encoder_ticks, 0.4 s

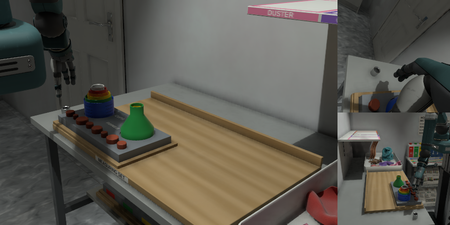R joints -50 51 116 -25 1, 382 408 145, 0 2 -100, 66 75 2, 96, tips 15 -13 123, 21 105 124, 4 106 126. Torso joints 842. Base. Camera -62 -587 477, 61 71 -37, 76 -65 1
1480,2629,3370,1761,2061,96,15,-13,123,21,105,124,4,106,126,842,0,0,2048

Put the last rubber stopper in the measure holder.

1478,2522,3470,1777,2058,96,15,-13,123,21,105,124,4,106,125,841,0,0,2048
